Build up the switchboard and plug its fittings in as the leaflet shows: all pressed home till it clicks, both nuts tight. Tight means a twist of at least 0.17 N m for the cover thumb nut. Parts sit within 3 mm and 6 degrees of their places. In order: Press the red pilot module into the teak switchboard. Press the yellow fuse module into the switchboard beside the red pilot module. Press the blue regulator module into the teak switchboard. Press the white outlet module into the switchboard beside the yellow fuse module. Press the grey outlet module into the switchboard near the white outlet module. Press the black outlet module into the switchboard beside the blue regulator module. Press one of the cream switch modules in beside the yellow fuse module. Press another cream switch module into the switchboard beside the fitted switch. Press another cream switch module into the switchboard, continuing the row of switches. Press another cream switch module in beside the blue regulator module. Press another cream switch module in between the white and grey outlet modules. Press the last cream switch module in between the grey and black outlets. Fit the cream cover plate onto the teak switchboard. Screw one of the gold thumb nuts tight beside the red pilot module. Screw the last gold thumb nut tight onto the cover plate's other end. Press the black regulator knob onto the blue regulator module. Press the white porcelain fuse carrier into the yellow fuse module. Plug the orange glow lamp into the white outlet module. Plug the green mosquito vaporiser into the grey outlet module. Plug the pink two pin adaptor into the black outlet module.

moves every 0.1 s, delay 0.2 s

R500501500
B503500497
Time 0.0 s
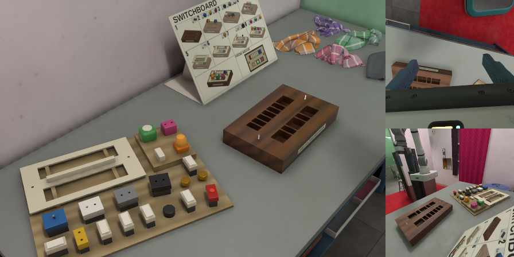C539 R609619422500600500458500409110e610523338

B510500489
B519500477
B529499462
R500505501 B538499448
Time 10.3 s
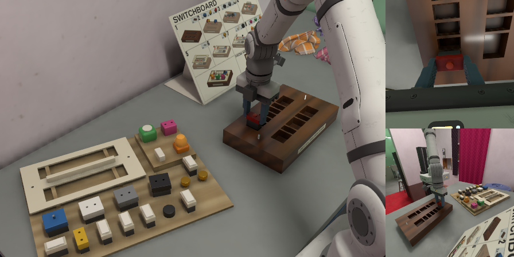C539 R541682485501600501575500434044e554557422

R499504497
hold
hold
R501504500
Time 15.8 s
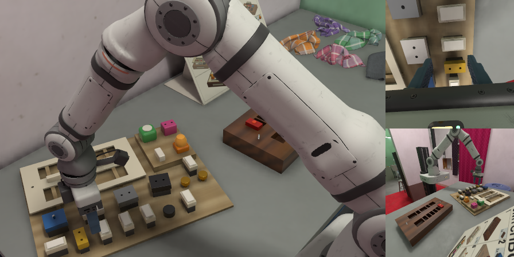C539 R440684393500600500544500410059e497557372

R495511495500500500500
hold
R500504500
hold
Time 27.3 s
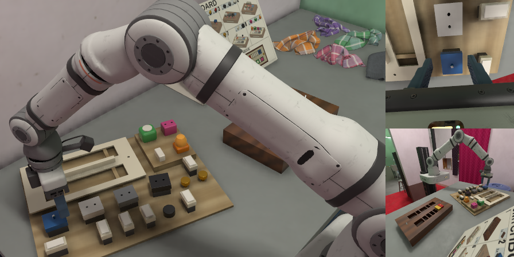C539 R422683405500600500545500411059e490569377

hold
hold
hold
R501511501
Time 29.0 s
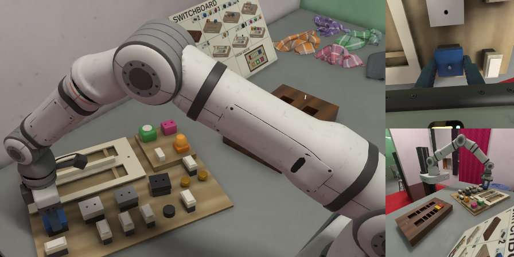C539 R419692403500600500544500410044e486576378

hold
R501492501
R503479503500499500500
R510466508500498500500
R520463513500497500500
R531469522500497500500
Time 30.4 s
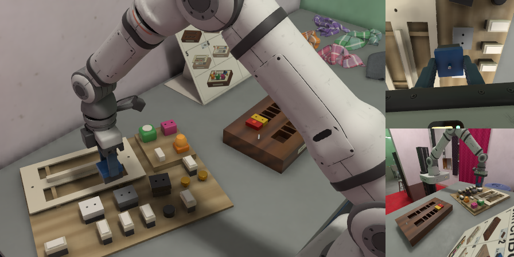C539 R454672429500600500553500416044e510553389

R545504535500497500500
R545504534500497499500
R546504534501497499500
R547505534500496500500
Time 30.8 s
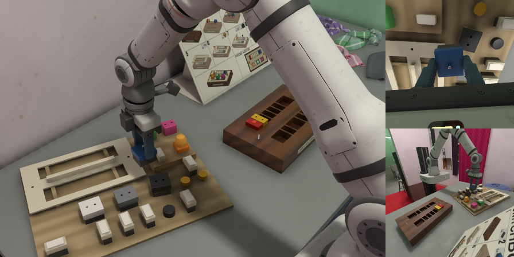C539 R470673442499600500557500418044e517551395

R546505534500496500500
R546505534500497500500
R547505535501497499500
R546504535501497499500
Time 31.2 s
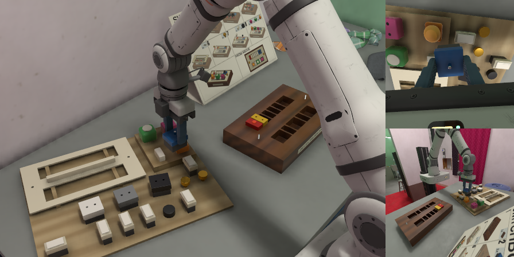C539 R489673456500600499561500421044e527550402

R546503536500496500500
R546503536500497500500
R546504536500497500500
R546503536501497499500
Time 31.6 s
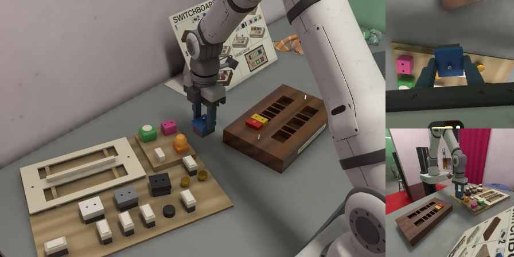C539 R510673472500600499565500424044e539551412

R547503535500496499500
R548503534500497500500
R549503534500497500500
R549503534501497500500
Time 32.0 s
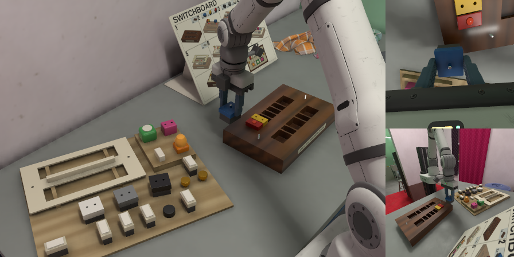C539 R526673485500600499569499427044e546554417

R548503535501496500500
R547504535500496500500
R547504536500497499500
R546506534500497499500
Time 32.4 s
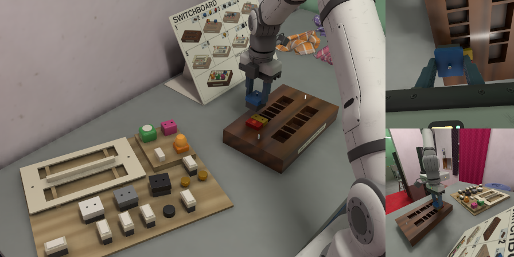C539 R548673501499600499572500431044e559561426

R543509532501497500500
R535514526
R526518520501498500500
R514519511
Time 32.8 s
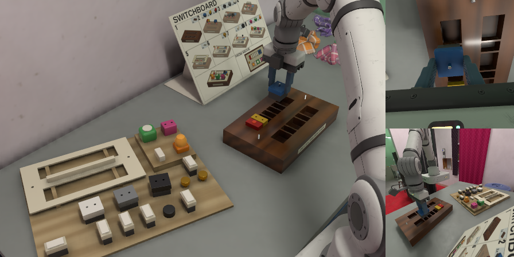C539 R565675514500600500575500434044e568571433

R507517505
R502511501
hold
hold
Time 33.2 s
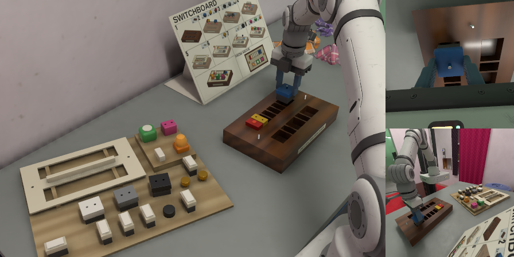C539 R569680517500600500576500435044e570576436

hold
hold
R500506500499501500500
R500508500
R500511500
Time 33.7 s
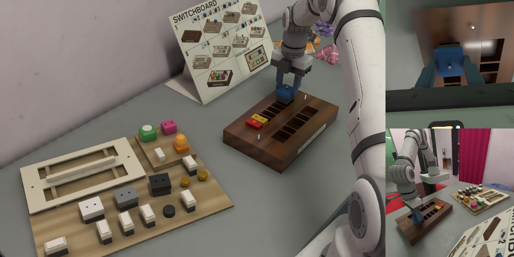C539 R569680517500600500576500435044e570576436

R500511499499500500500
hold
hold
hold
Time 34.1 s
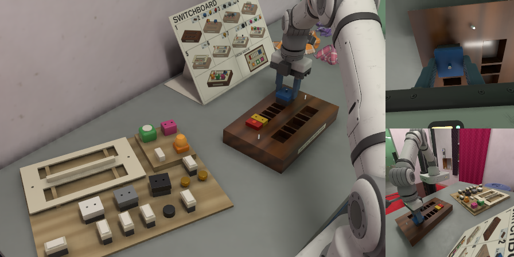C539 R569683517500600498575499434044e570578437

R499509500
R499515500500500500500
R500520500
R500519500
R500514500
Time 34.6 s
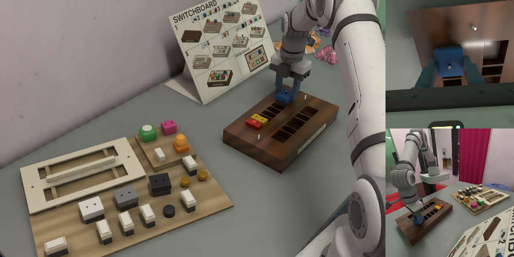C539 R569686517500600499575499434044e570580438

R500514500
hold
hold
R500511500
R500507500
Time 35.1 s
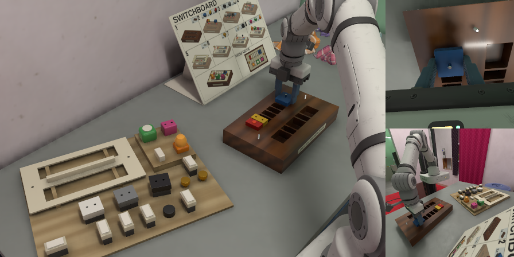C539 R569687517500600499575499434044e570581438

hold
hold
R500506500499500500514
R500505500499500500509
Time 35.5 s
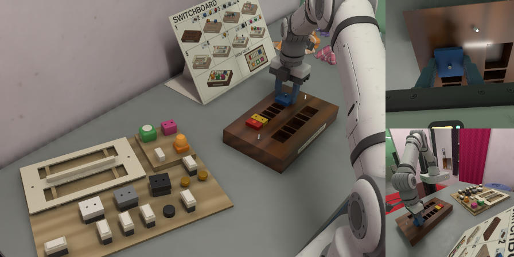C539 R569687517500600499575499434044e570581438

hold
hold
R500502499
R500501500
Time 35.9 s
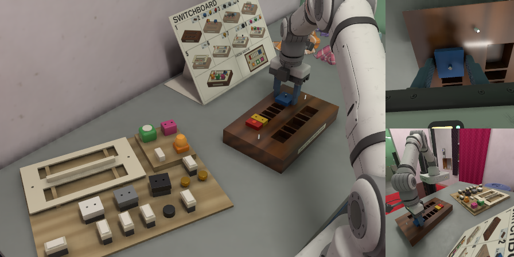C539 R569688517500600498575499434053e570581438

R500493500
R498484498501500500506
R487478489501501500500
R474479479500503500500
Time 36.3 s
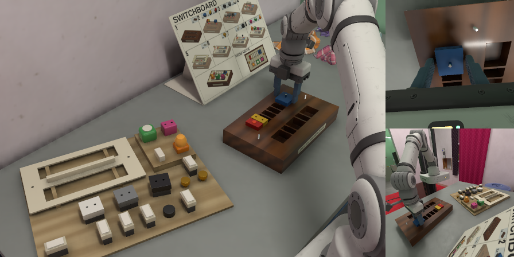C539 R569684516500600499575499434053e570578437

R462488471500504500500
R457497467500504500500
R455503464499503500500
R454505463499504500500
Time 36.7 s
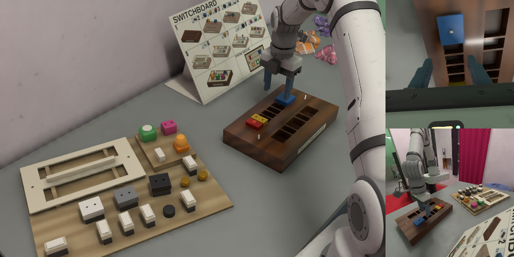C539 R556677506500600500572500431059e563566430

R454506464500504500500
R454506465500504500500
R454506464500504500500
R454506463500504500500
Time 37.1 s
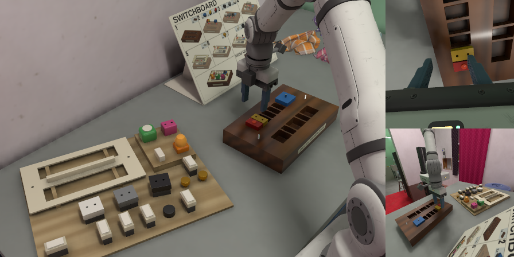C539 R539677493501600499569499427059e555560425

R455505463500503500500
R456505464499503501500
R456506465499504501500
R455506464500504500500
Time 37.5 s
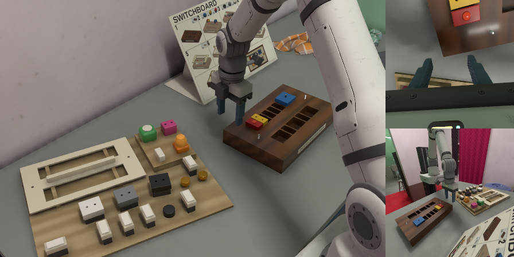C539 R519678477501600500565499424059e543554416

R454505464500504500500
R454503463500504500500
R454504464500504501500
R453505464500504501500
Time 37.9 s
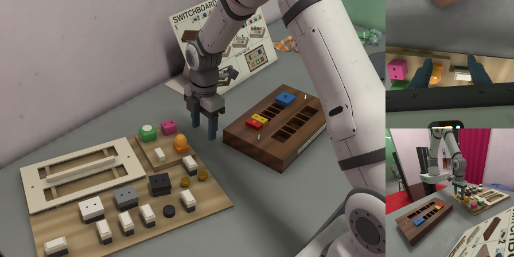C539 R503679464501600500560499420059e535552411

R453506464500504501500
R454506464499504500500
R455506464499503500500
R456506465500503500500
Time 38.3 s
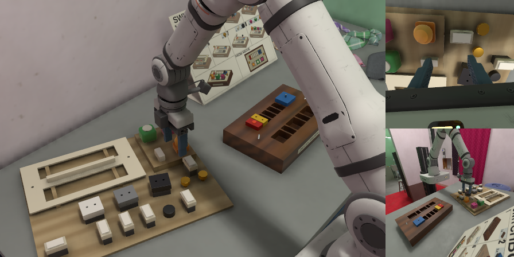C539 R482679447500600500555500417059e522552401

R456505465500504501500
R455505465500504501500
R455505466500504500500
R455505466500504500500
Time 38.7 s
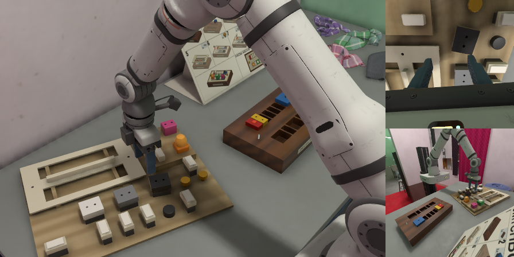C539 R464680433500600500551500414059e512554393

R457507466500504500500
R459509467500503501500
R465512472499503501500
R472515478
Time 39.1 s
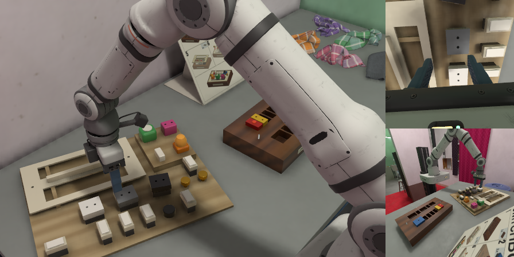C539 R446681419501600500546500411059e503558386

R483516486500502500500
R491516492
R497511497
R499507500
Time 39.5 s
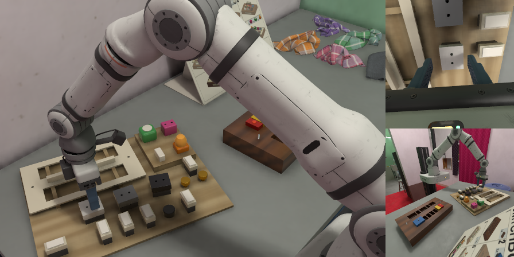C539 R438686413501600500544500410059e497563383

hold
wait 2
R500510498
R500517496
R500520497500499500500
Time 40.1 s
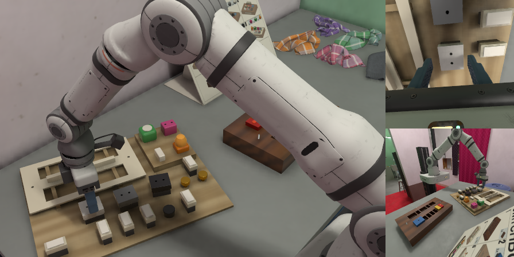C539 R438687413500600500544500410059e496564383

R500517499
R500511500
hold
hold
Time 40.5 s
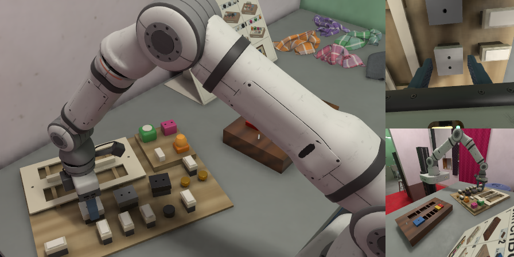C539 R438692412500600500545500411059e494567383

R501504500500500500473
hold
hold
hold
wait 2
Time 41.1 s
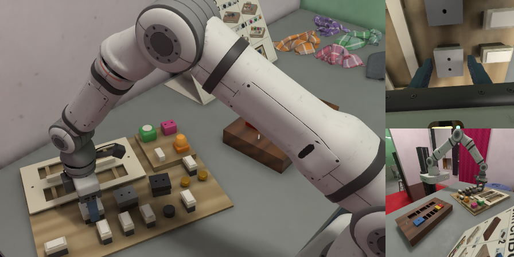C539 R438693412500600500545500411059e494567383

hold
hold
hold
hold
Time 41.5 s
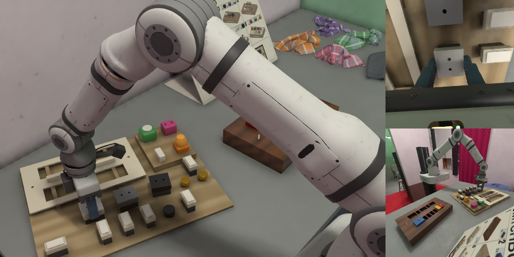C539 R438693412500600500545500410044e494567383

R502492500
R506480502500499500500
R517471508500497501500
R530472514500496500500
R541479520500496500500
R549488524500495500500
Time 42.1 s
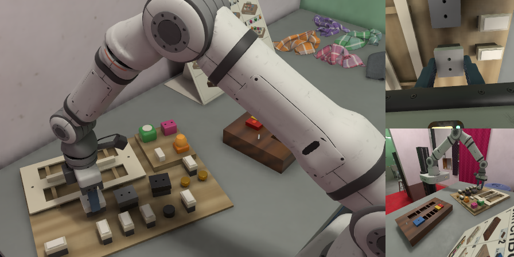C539 R441685413500600500546500411044e498561383

R552496527500495500500
R552500528500495499500
R552502528500495499500
R553502527500495499500
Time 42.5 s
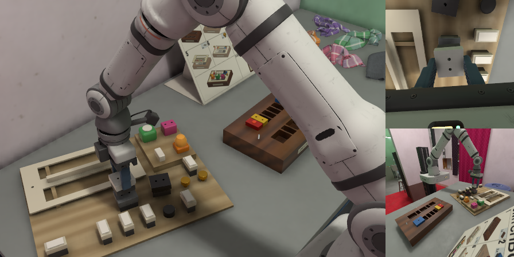C539 R459678422499600500552500415044e511551387

R554501527500496500500
R553502526500496500500
R551502525500495500500
R550503524500495499500
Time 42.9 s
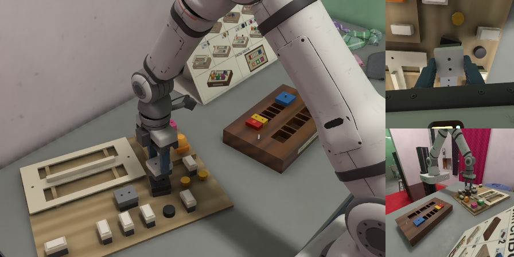C539 R483677435499600499558500418044e525545395

R551503525501495499500
R552503527501495499500
R553503527500495499500
R554502527500496500500
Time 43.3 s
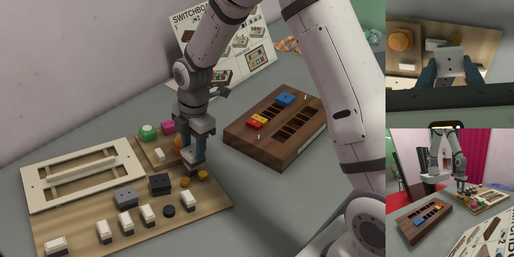C539 R503676445499600500564500423044e536543400

R554502527500496500500
R555501526501495500500
R553502526500495499500
R551503527500495499500
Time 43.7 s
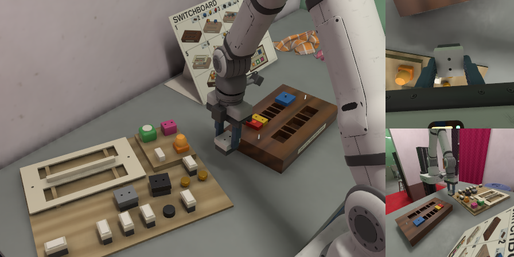C539 R525676456499600499568500427044e548543406

R549505527500496499500
R547507525501496500500
R541508521501497500500
R534510517500497499500
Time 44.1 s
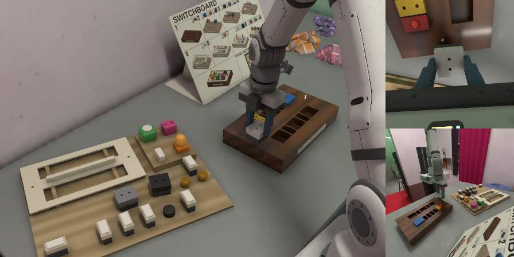C539 R543676465500600499573500431044e556545410

R522512511500498499500
R512513507
R505510503
hold
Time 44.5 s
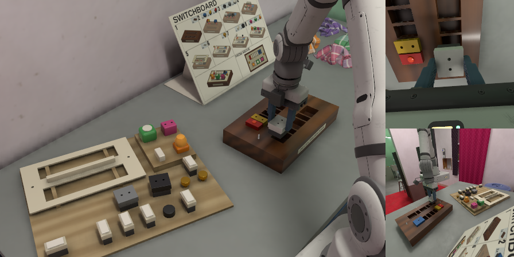C539 R558679473500600500575500434044e564548416

hold
hold
hold
R501507499
R502511498
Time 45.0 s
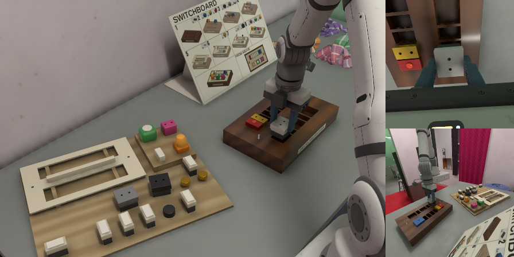C539 R558680474500600500575500434044e564549416

R503513498501500499500
R502513499
hold
hold
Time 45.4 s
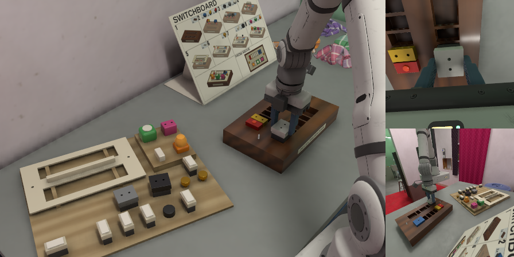C539 R559683473501600501575500434044e564550418

R501504500499500500500
hold
hold
R500510499
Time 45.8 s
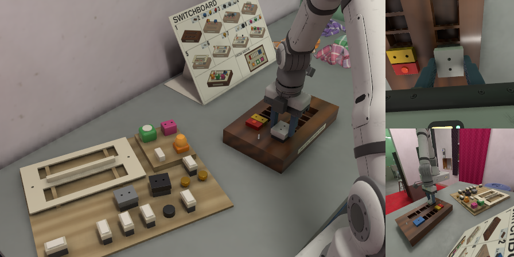C539 R559683473500600500576500435044e564551418

R501515499
R501519499
R501518499
R501514498
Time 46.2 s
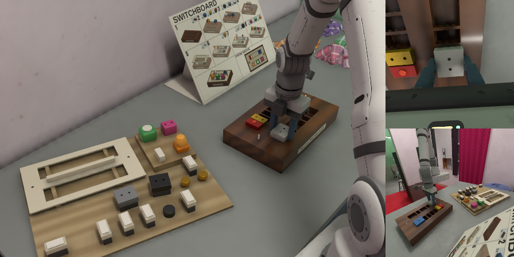C539 R559686473500600500576500435044e564552419

R501513498
R501514498
R501513498
R501511498
R501508498
hold
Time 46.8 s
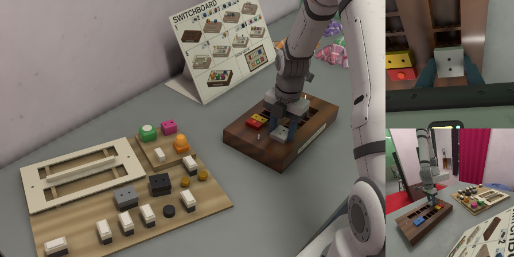C539 R559688473500600501576500434045e564553421

hold
R501507498500500500514
R501507498500500500509
hold
R501506498
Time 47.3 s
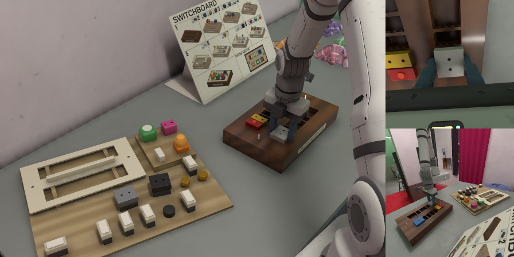C539 R559688473500600501576500434044e564553421

hold
R500502501
R499494500
R495485497500501500506
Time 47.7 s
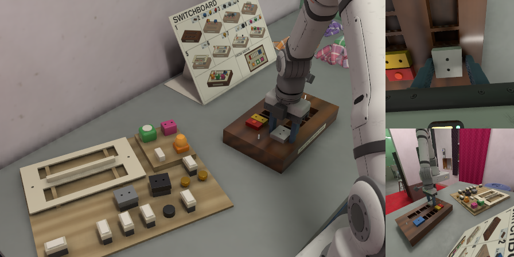C539 R559688473500600501576500434053e564553421

R480482489500503500500
R464486481500504500500
R453494476500505500500
R449500475500506500500
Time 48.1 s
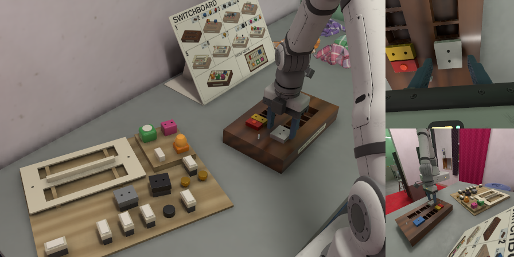C539 R554681470500600501574500432059e560548415

R448503475499506500500
R447504475499506500500
R447504475499506501500
R446505474500506501500
